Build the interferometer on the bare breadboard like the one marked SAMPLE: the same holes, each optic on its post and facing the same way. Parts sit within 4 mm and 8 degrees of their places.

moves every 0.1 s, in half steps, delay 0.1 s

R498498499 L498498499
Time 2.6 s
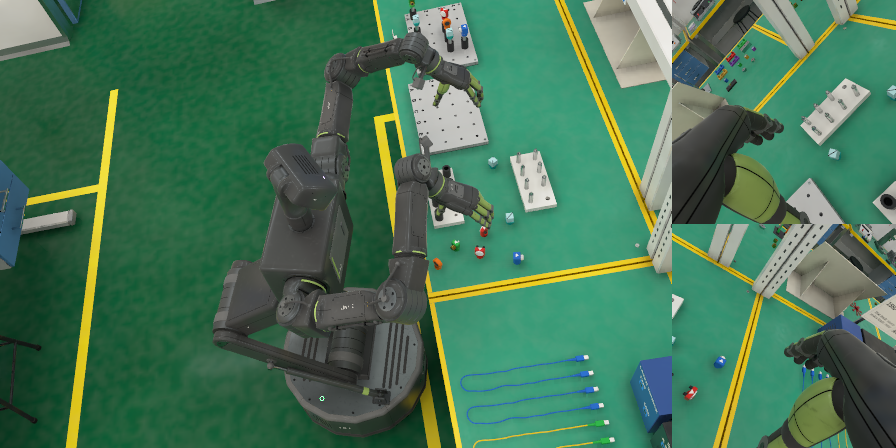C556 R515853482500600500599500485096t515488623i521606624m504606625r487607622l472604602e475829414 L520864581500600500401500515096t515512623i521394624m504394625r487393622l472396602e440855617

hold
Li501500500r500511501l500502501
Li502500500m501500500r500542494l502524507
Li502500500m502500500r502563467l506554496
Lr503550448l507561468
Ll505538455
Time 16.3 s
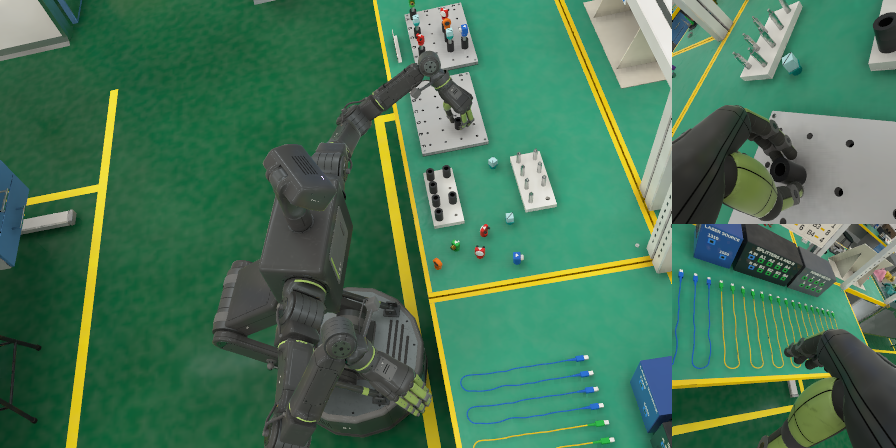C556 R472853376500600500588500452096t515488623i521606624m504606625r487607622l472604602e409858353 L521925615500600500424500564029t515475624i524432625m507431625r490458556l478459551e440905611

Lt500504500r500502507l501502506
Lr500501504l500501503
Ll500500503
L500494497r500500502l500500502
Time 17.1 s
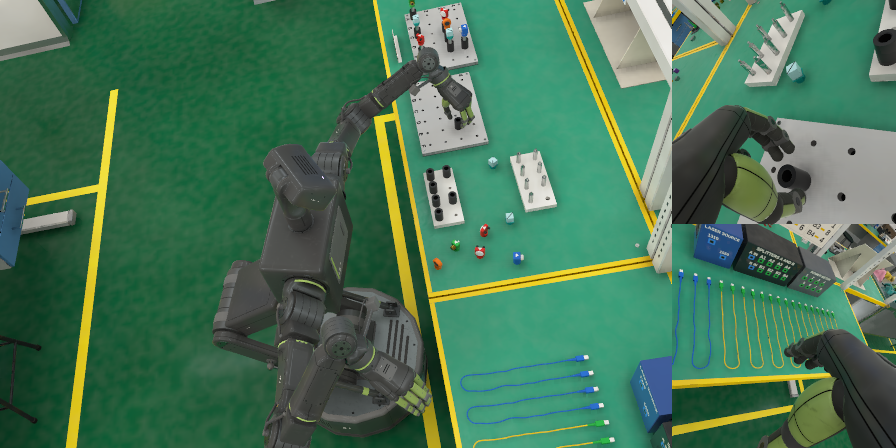C556 R472853376500600500588500452096t515488623i521606624m504606625r487607622l472604602e409858353 L520918611500600500424500564037t515479624i524427625m507427625r490460565l478461558e440904611

L475476405l500500501
L474486399499498502500
L471490397
L468492398
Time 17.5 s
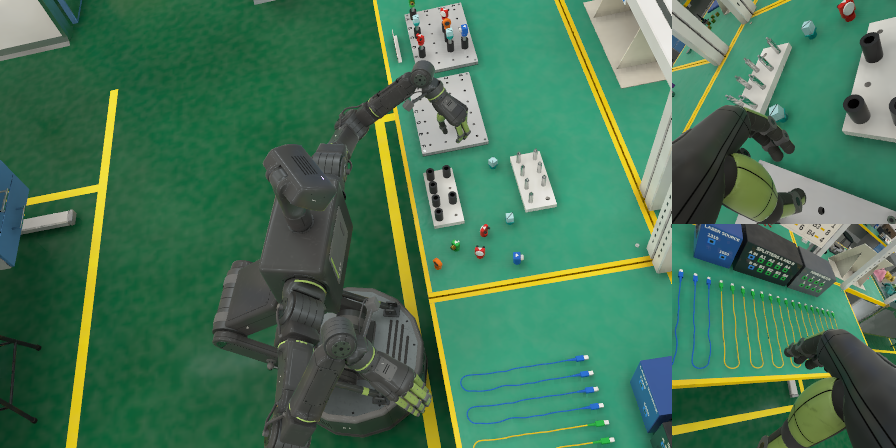C556 R472853376500600500588500452096t515488623i521606624m504606625r487607622l472604602e409858353 L514914589500600500423500564037t515479624i524427625m507427625r490460566l478461559e438909609

L472496403e492512497
Re494498501 L477502413
L483512438
L490516463
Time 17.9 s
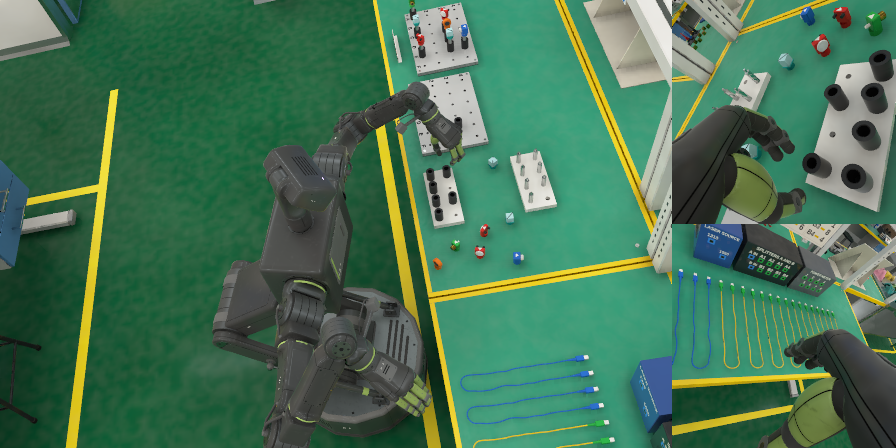C556 R472853376501600500588500452096t515488623i521606624m504606625r487607622l472604602e408857353 L509915571500600500423500564037t515479624i524427625m507427625r490460566l478461559e436912608

L495512484
hold
hold
hold
L503510502
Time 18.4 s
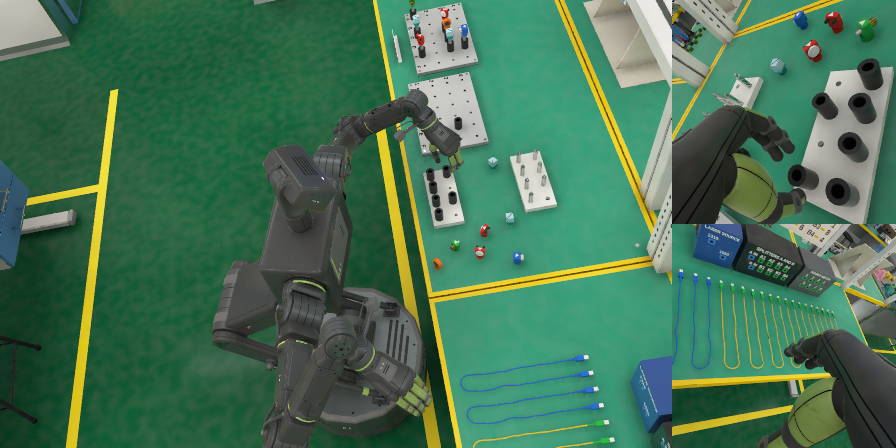C556 R472853376500600500588500452096t515488623i521606624m504606625r487607622l472604602e408858353 L508916569500600500423500564037t515479624i524427625m507427625r490460566l478461559e436913607

L502522504
L500528503
L500526503
L500522503
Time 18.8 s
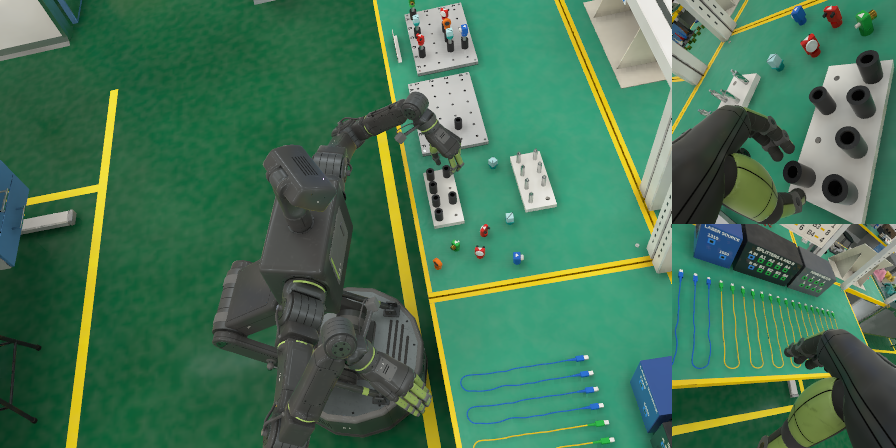C556 R472853376500600500588500452096t515488623i521606624m504606625r487607622l472604602e408858353 L508921569500600500423500564037t515479624i524427625m507427625r490460566l478461559e433916605

L499518502
L500510500
hold
hold
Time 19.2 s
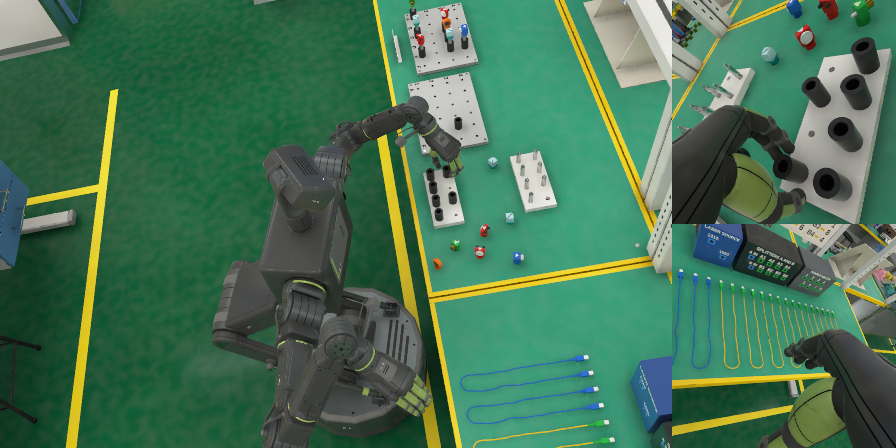C556 R472853376500600500588500452096t515488623i521606624m504606625r487607622l472604602e408858353 L508924570500600500423500564037t515479624i524427625m507427625r490460566l478461559e432918604

Lt500494500i500506500m500506500
Lt500498500i500502500m500501500
Lt501491498i499504499m500504499r500500499l501500499
Lt500495500i500505500m500505500r500500501l501500500
Lt500497500i500504500m500504500
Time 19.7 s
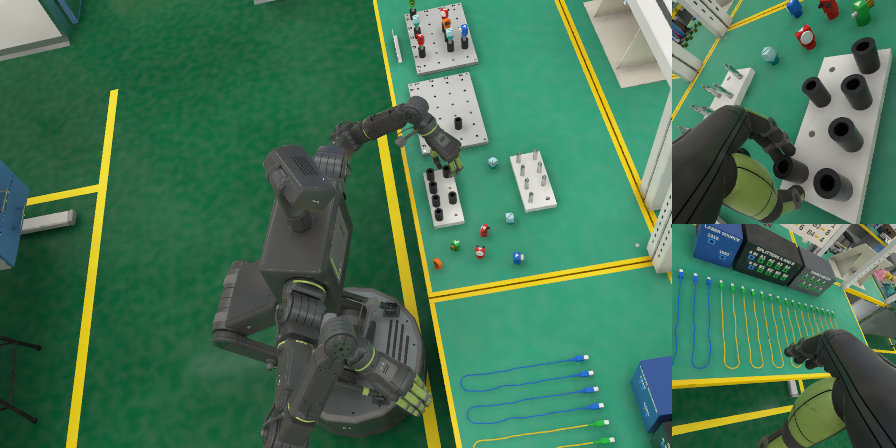C556 R472853376500600500588500452096t515488623i521606624m504606625r487607622l472604602e408858353 L508924570500600500423500564029t515475624i524431625m507430625r490460565l479461559e432917604

Lt500499501i500504501m500504501
Lt500497500i500505500m500505500
Lt500496500
Lt500497499m500502499r500500499
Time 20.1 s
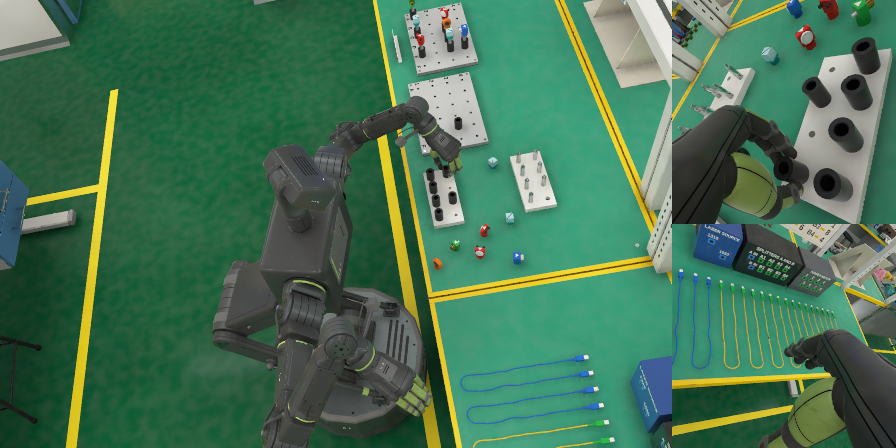C556 R472853376500600500588500452096t515488623i521606624m504606625r487607622l472604602e408858353 L508924570500600500423500564020t515471624i524436626m507436626r490460566l479461559e432917604

Lt501489497i499506498m499505498r500500497l500500498
Lt502481494i498509497m499508496
Lt502479493i498510496m499509496r500500497l500500497
Lt502479493i498511496m500510496r500500497
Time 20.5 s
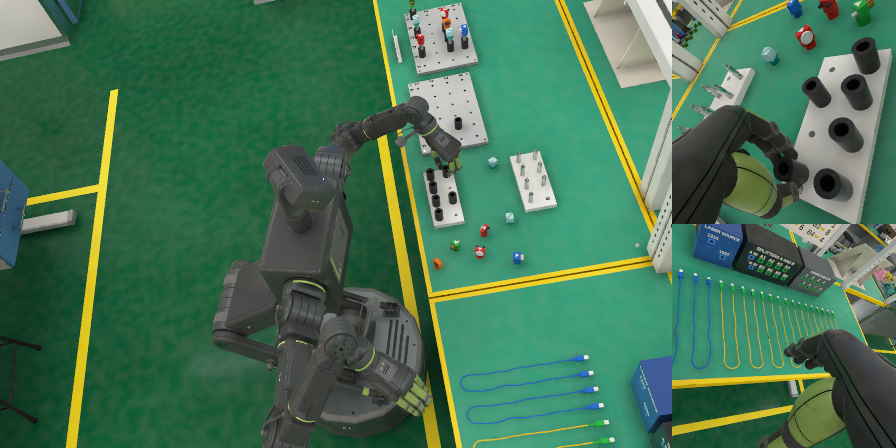C556 R472853376500600500588500452096t515488623i521606624m504606625r487607622l472604602e408858353 L508924570500600500423500564017t515469624i524437625m506438625r491460563l479460557e432918604

Li498512496l501500498
Lt502480493r500500497l501499498
Ll500499498
Lr499500497l500500498
L500496500l500500498
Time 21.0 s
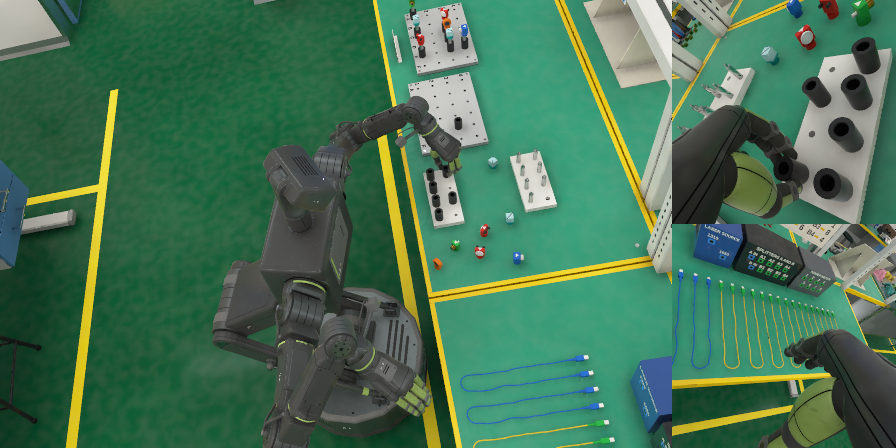C556 R472853376500600500588500452096t515488623i521606624m504606625r487607622l472604602e408858353 L508924570500600500423500564016t515469624i524437625m506438625r490460559l479460554e432918604

L502482501
L502464504r500499498l500499498
L504450518
L509442539
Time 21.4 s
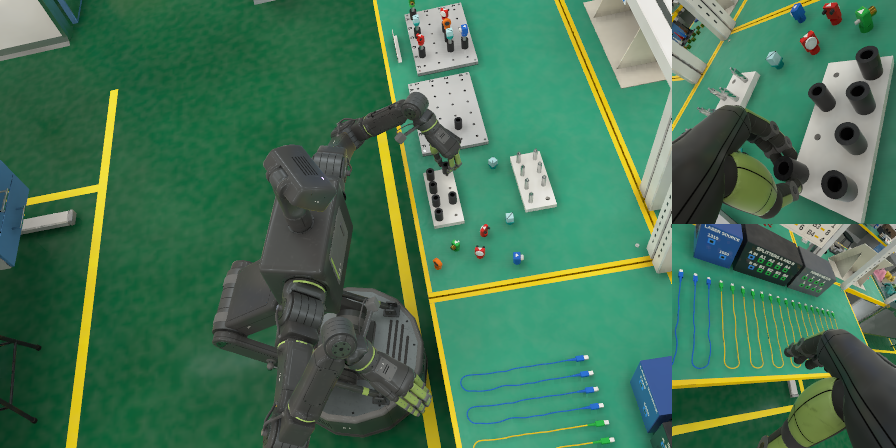C556 R472853376500600500588500452096t515488623i521606624m504606625r487607622l472604602e408858353 L508917571500600500423500564016t515469624i524437625m506438625r490459557l478459552e435914607

L514452565r500498499l500499499
L518466590
L522482603
L524488607
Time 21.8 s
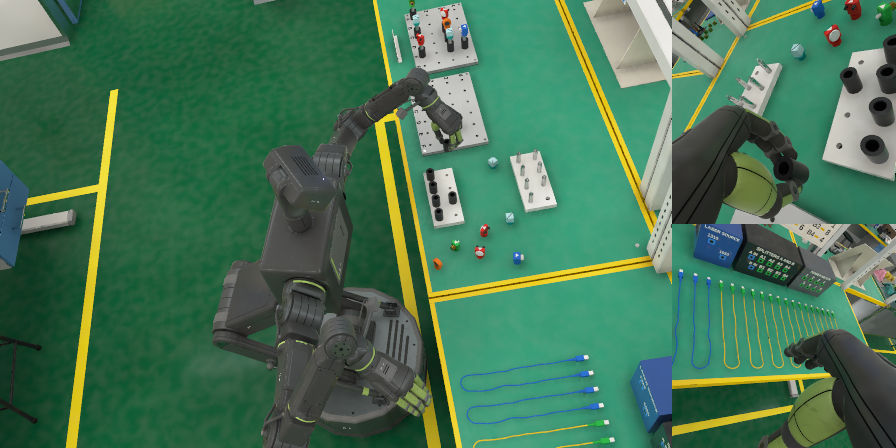C556 R472853376500600500588500452096t515488623i521606624m504606625r487607622l472604602e408858353 L512910590500600499423500564016t515469624i524437625m506438625r490458556l478458551e437908610

L525490605
L526490603
L524496602
L521504600
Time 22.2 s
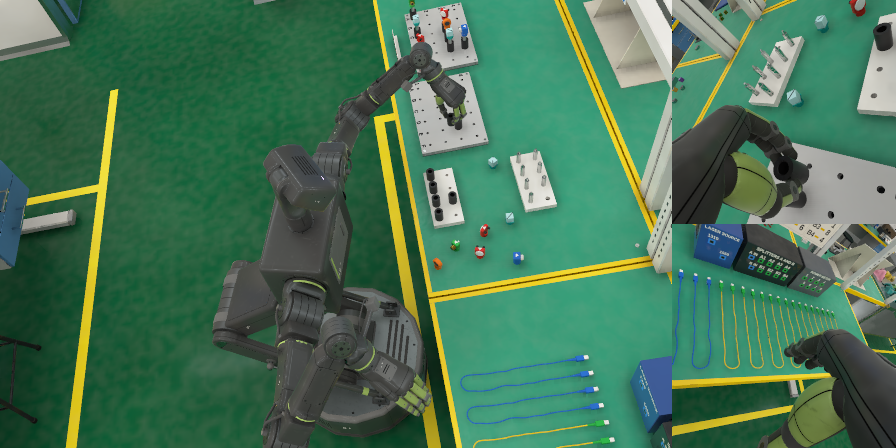C556 R472853376500600500588500452096t515488623i521606624m504606625r487607622l472604602e408858353 L517908613500600499423501564016t515469624i524437625m506438625r490458556l478458551e441899613

L519528586
L516548569
L509550541
L505540516
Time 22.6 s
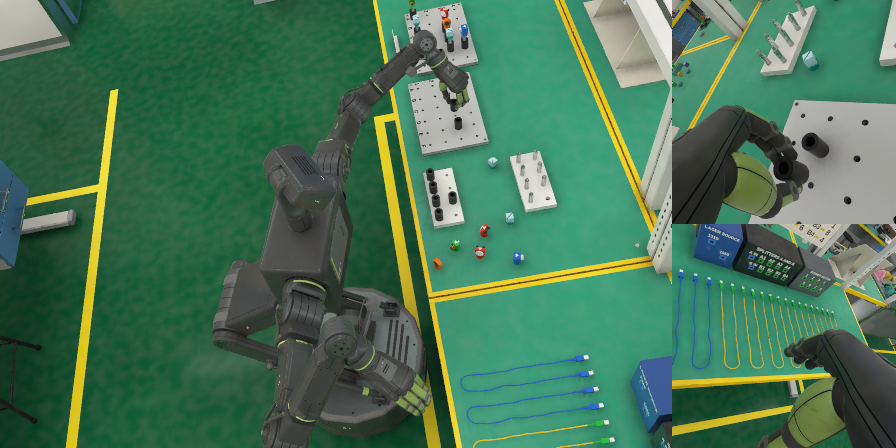C556 R472853376500600500588500452096t515488623i521606624m504606625r487607622l472604602e408858353 L520917628500600499423500564016t515469624i524437625m506438625r490458556l478458551e443895614

L503522502
hold
hold
hold
hold
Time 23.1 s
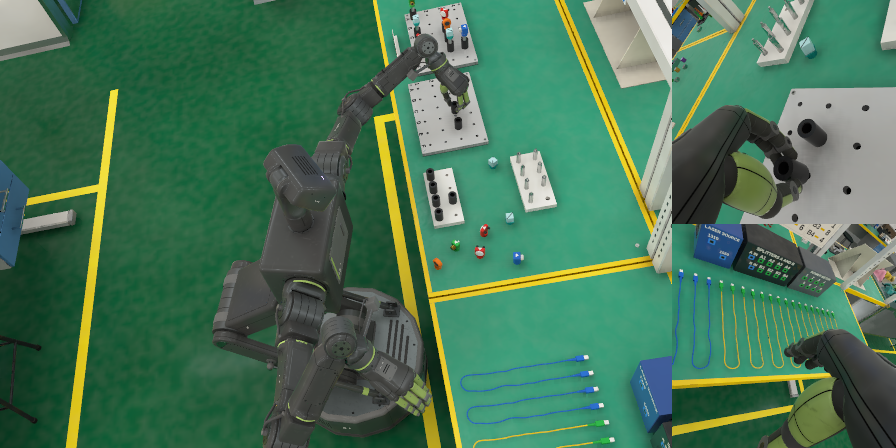C556 R472853376500600500588500452096t515488623i521606624m504606625r487607622l472604602e408858353 L520920629500600500423500564016t515469624i524437625m506438625r490458556l478458551e443896614

L501502496
L502508494
L501514496
L500514497
L501508498
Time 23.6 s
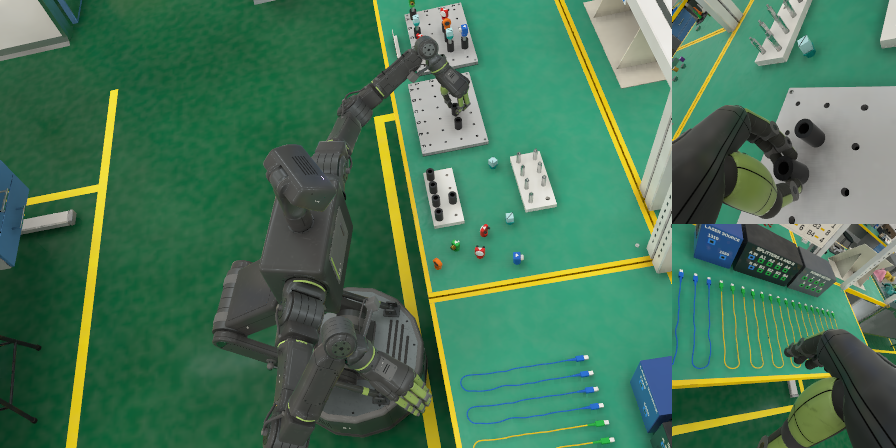C556 R472853376500600500588500452096t515488623i521606624m504606625r487607622l472604602e408858353 L520922628500600500423500564016t515469624i524437625m506438625r490458556l478458551e442898613

hold
hold
hold
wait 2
L500496497
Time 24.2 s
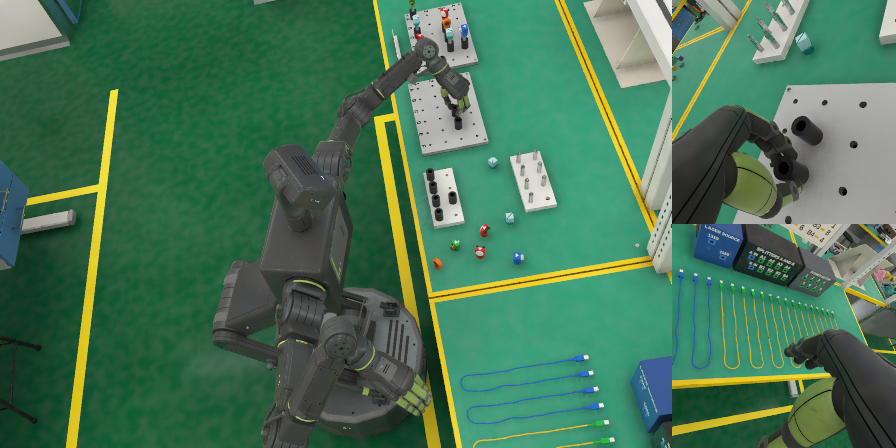C556 R472853376500600500588500452096t515488623i521606624m504606625r487607622l472604602e408858353 L520923628500600500423500564016t515469624i524437625m506438625r490458556l478458551e442898613

hold
hold
L501504498
L501508498
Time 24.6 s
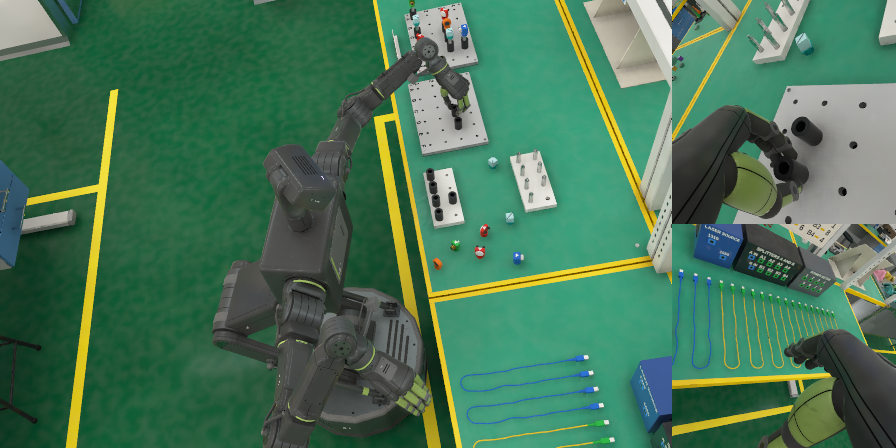C556 R472853376500600500588500452096t515488623i521606624m504606625r487607622l472604602e408858353 L520923628500600500423500564016t515469624i524437625m506438625r490458556l478458551e442898613

L501506498
hold
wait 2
Lt500490497i499506498m500505498
Lt500499500i500501500m500501500
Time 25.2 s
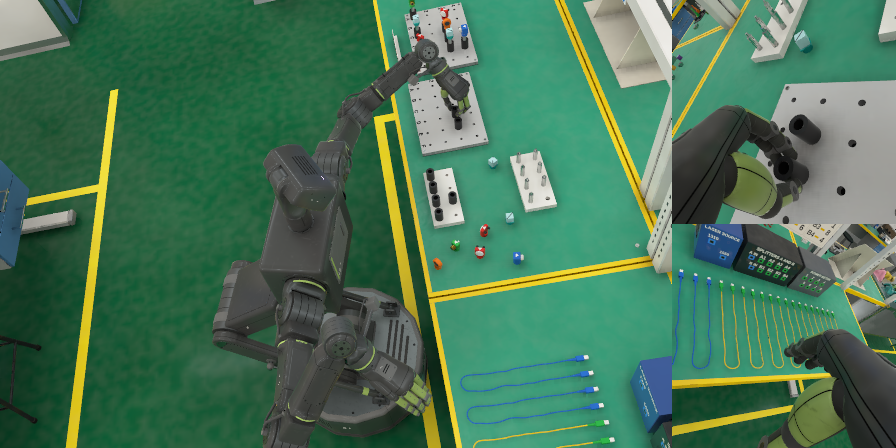C556 R472853376500600500588500452096t515488623i521606624m504606625r487607622l472604602e408858353 L520924628500600500423500564016t515469624i524437625m506438625r490458556l478458551e442899613

Lt500502500i500498500m500498500
Lt500503500i500495500m500496500
Lt500508500i500490500m500490500r500501502l500501501
Lt500508500i500492500r500503503l501503503
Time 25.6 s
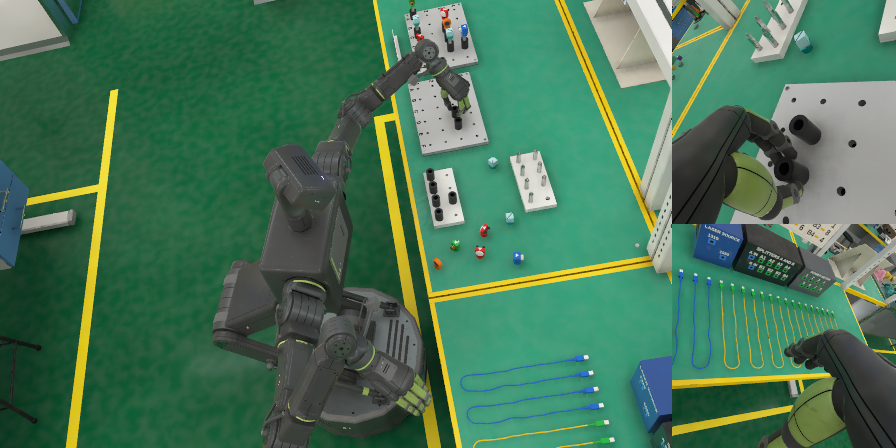C556 R472853376500600500588500452096t515488623i521606624m504606625r487607622l472604602e408858353 L520924628500600500423500564023t515473624i524434625m507435625r490458556l478458551e442899613

Lt500505500r500501506l500501504
Lm500499500r500501504l500501503
Lr500500503l500501506
Lr500500502
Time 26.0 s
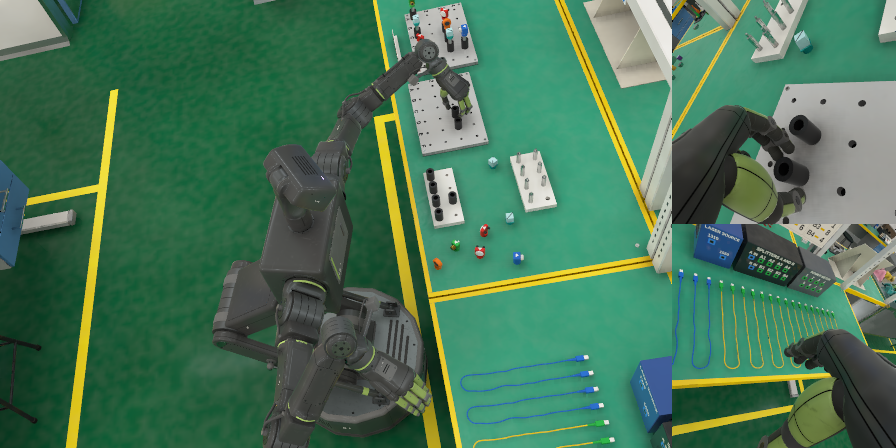C556 R472853376500600500588500452096t515488623i521606624m504606625r487607622l472604602e408858353 L520924628500600500423500564037t515479624i524427625m507427625r490460562l478460555e442899613

L500488500r500500502
L500470500r500500502
L502448501r500500502
L503428500r500500502e506454512
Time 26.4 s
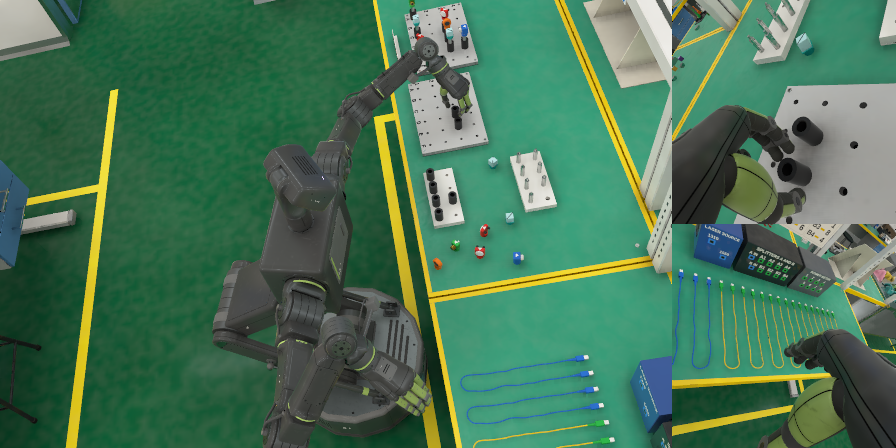C556 R472853376500600500588500452096t515488623i521606624m504606625r487607622l472604602e408858353 L520920628500600500423500564037t515479624i524427625m507428625r490460564l478461559e443895614

L501412498e505442514
L500404500e503434512
L500406500
L500416497
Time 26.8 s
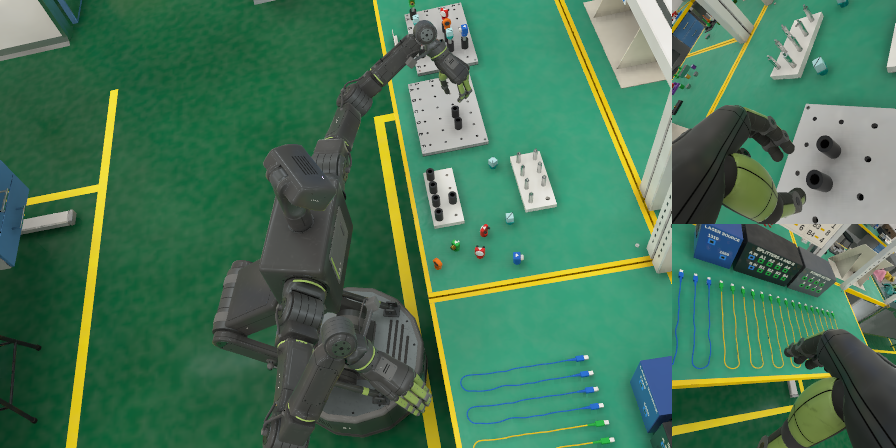C556 R472853376500600500588500452096t515488623i521606624m504606625r487607622l472604602e408858353 L520901629500600500423500564037t515479624i524427625m507428625r490460566l478461559e444881617

L501432496
L501450496
L500470497
hold
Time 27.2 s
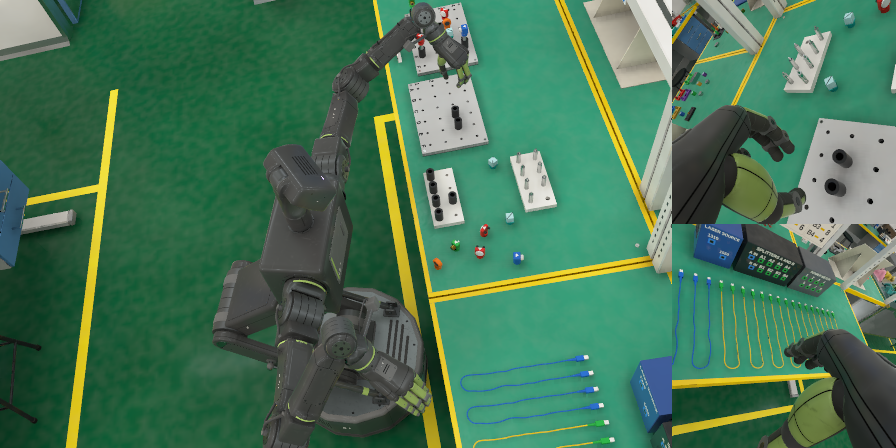C556 R472853376500600500588500452096t515488623i521606624m504606625r487607622l472604602e408858353 L520888628500600500423500564037t515479624i524427625m507428625r490460566l478461559e443869618

hold
hold
L501498498
hold
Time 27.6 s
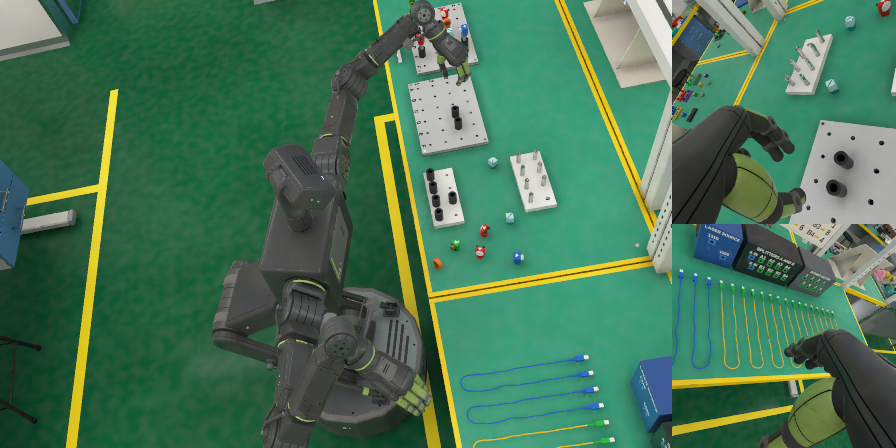C556 R472853376500600500588500452096t515488623i521606624m504606625r487607622l472604602e408858353 L520887628500600500423500564037t515479624i524427625m507428625r490460566l478461559e443869618

L502498497
L503498492
L505498486
L507498480501502498500
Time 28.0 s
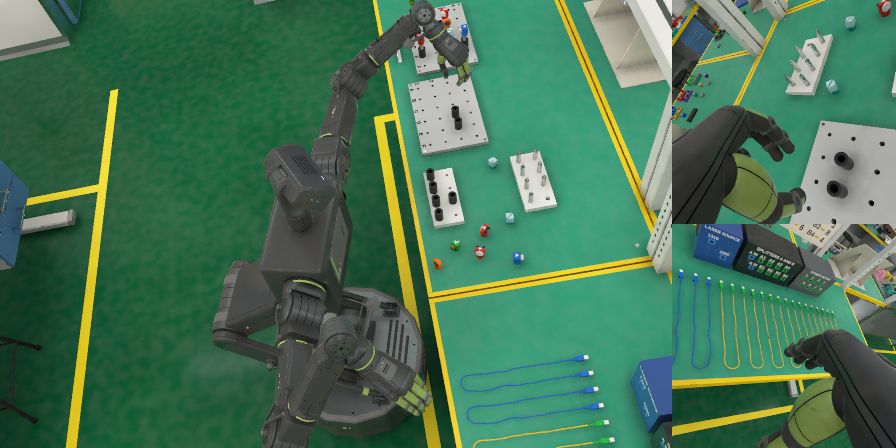C556 R472853376500600500588500452096t515488623i521606624m504606625r487607622l472604602e408858353 L521887627500600500423500564037t515479624i524427625m507428625r490460566l478461559e443869618

L509498474
L512496467500502500500
L512496459498504499500
Re500502500 L513496455500506497500e506510499
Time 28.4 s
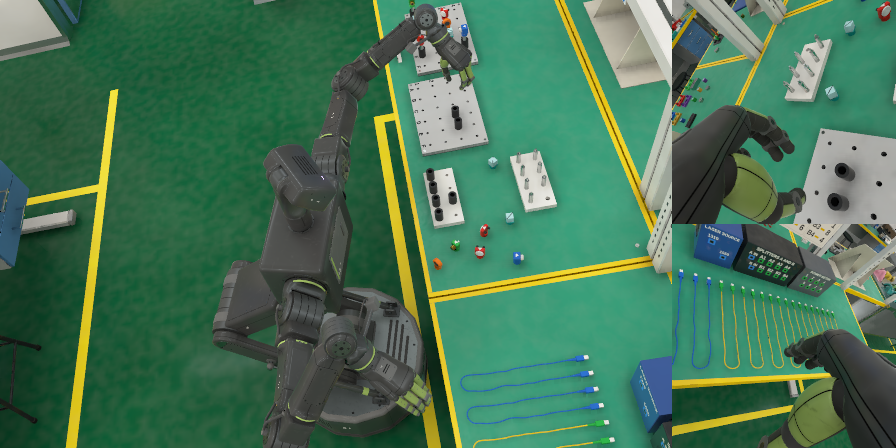C556 R472853376500600500588500452096t515488623i521606624m504606625r487607622l472604602e408857353 L523887621500600500424500565037t515479624i524427625m507428625r490460566l478461559e443870618

L513496448500506497500e506512499
Re502500501 L515496439498506499500e507506498
L514500433498508499500e507508500
Re499500502 L512494429498508499500e510506497
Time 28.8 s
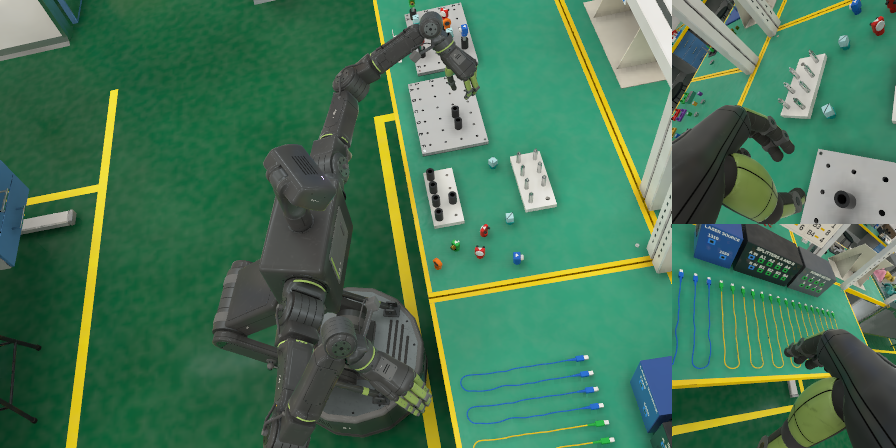C556 R472853376500600500588500452096t515488623i521606624m504606625r487607622l472604602e408858353 L526887609502600500427502569037t515479624i524427625m507428625r490460566l478461559e445872617

L508496424498508499500e510504497
L505494419500510497500e508504499
Re497498500 L501496417498512499500e510500497
Re496500502 L498496414498512499500e511498498
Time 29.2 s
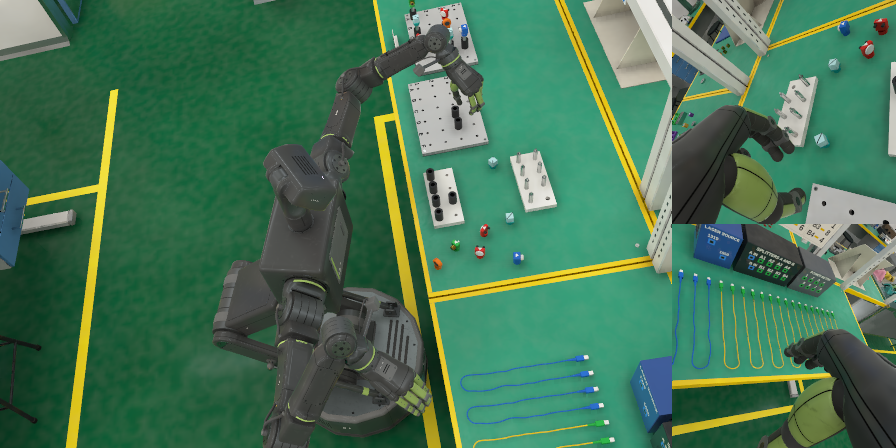C556 R472853376500600500588500452096t515488623i521606624m504606625r487607622l472604602e408857353 L527886592503600499433502574037t515479624i524427625m507428625r490460566l478461559e447872617

L493496415498510499500e511500498
L486496418497510500500e510498500
Re497498500 L483498418499512502500e510492497
L481500421500512500500e511494498
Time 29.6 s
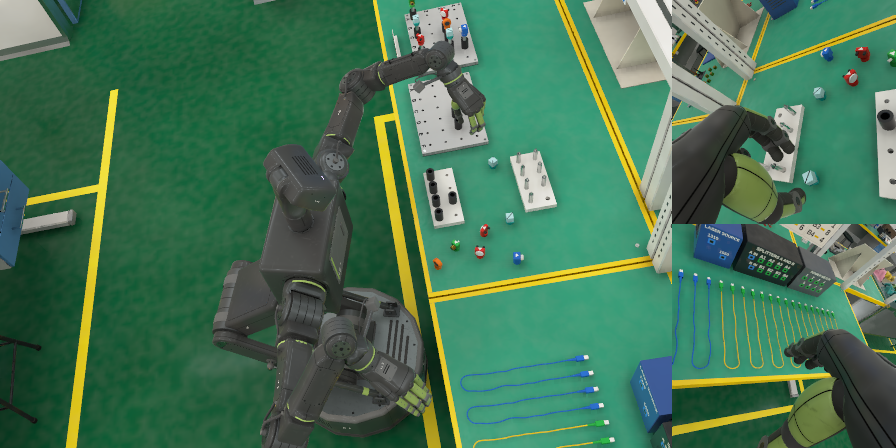C556 R472853376500600500588500452096t515488623i521606624m504606625r487607622l472604602e407857353 L525885573503600498439503579037t515479624i524427625m507428625r490460566l478461559e450872616

Re509504501 L476500425500512500500e508496499
L472502433499510502500e508494496
Re504502501 L471500442499508502500e506490499
L472504447500508503500e505490496
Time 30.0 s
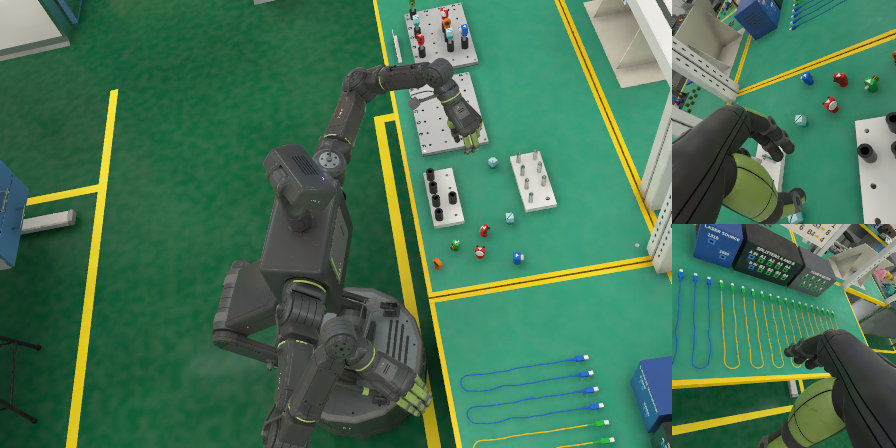C556 R472853376500600500588500452096t515488623i521606624m504606625r487607622l472604602e408858353 L520886557502600499446502584037t515479624i524427625m507428625r490460566l478461559e452870615

L474504454502508501500e504492498
Re499498502 L475504459502508501500e504492498
L478504466499506502500e500492497
L482502474499504502500
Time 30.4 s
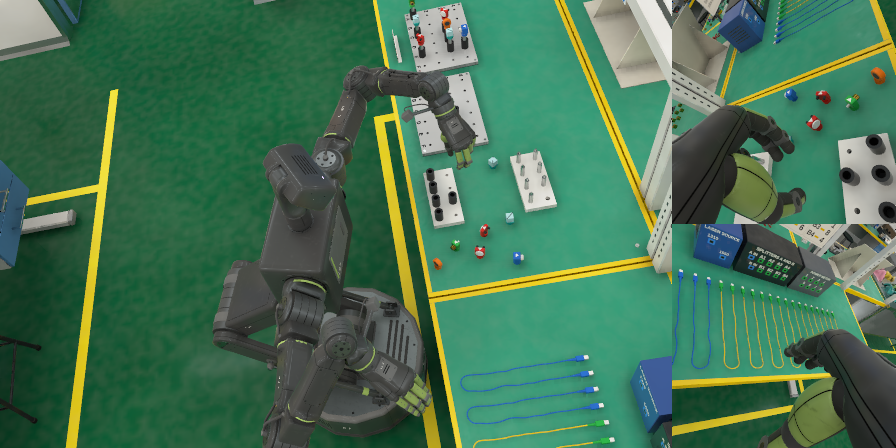C556 R472853376500600500588500452096t515488623i521606624m504606625r487607622l472604602e408858353 L514887548501600500451500587037t515479624i524427625m507428625r490460566l478461559e452868615

L486502482502504501500
L491502489
L495500494
hold
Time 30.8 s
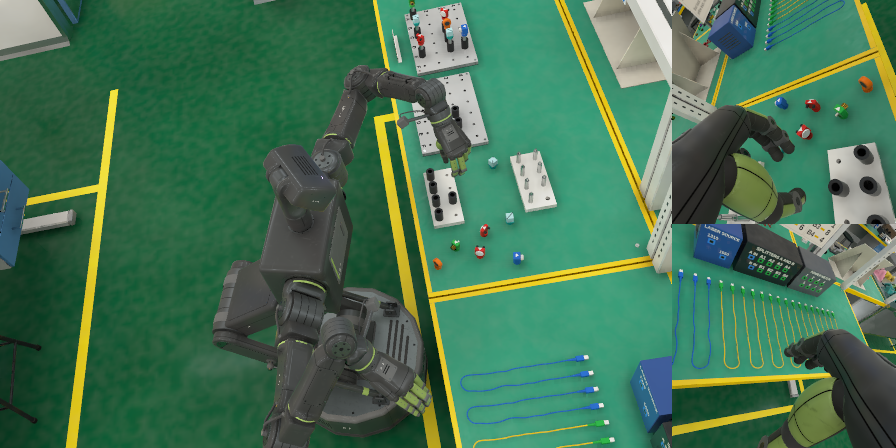C556 R472853376500600500588500452096t515488623i521606624m504606625r487607622l472604602e408857353 L511887544500600500453500588037t515479624i524427625m507428625r490460566l478461559e453868615

hold
hold
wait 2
L500500503
hold
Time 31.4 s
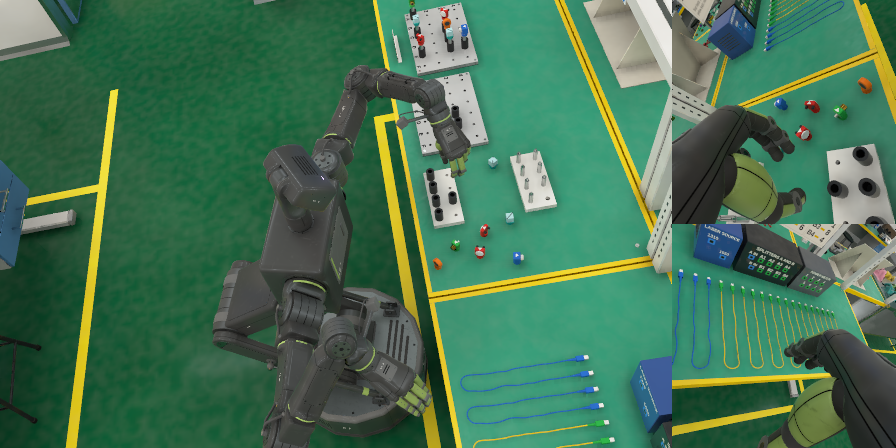C556 R472853376500600500588500452096t515488623i521606624m504606625r487607622l472604602e408857353 L511888544500600500453500588037t515479624i524427625m507428625r490460566l478461559e453868615

hold
L500520500
L500544500
L498568499
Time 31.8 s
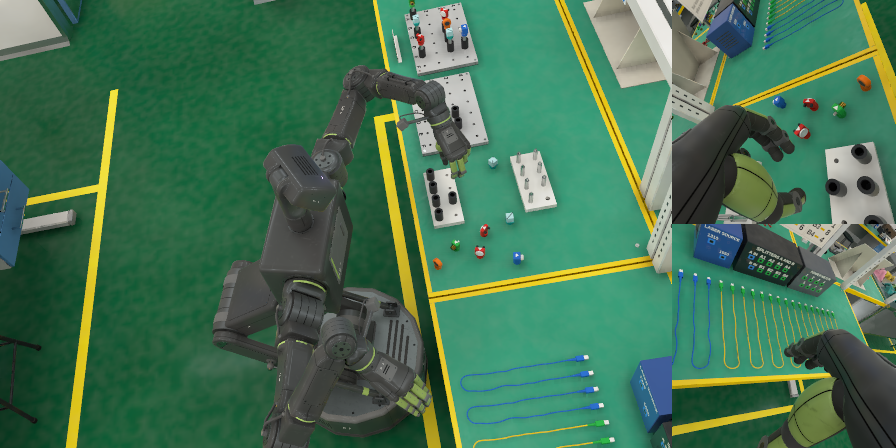C556 R472853376500600500588500452096t515488623i521606624m504606625r487607622l472604602e408857353 L511892544500600500453500588037t515479624i524427625m507428625r490460566l478461559e451869615

L500584497
L501586496
L500580497
L500560500
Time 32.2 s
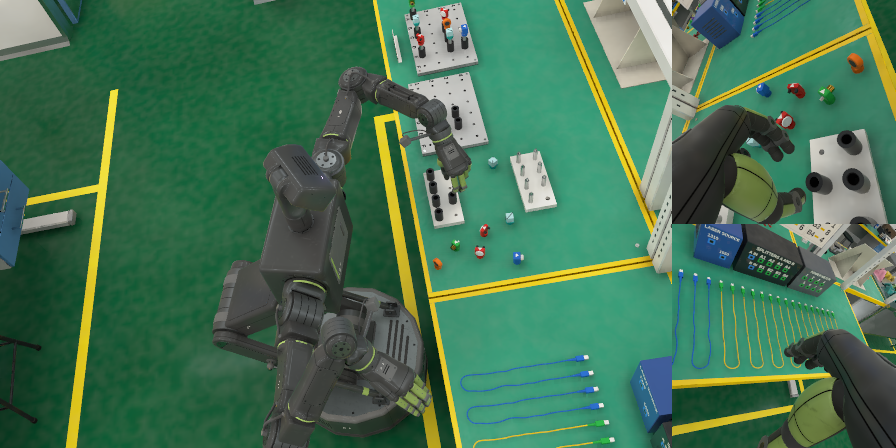C556 R472853376500600500588500452096t515488623i521606624m504606625r487607622l472604602e408857353 L511911543500600500453500588037t515479624i524427625m507428625r490460566l478461559e448871617

L500538503
L500518503
hold
hold
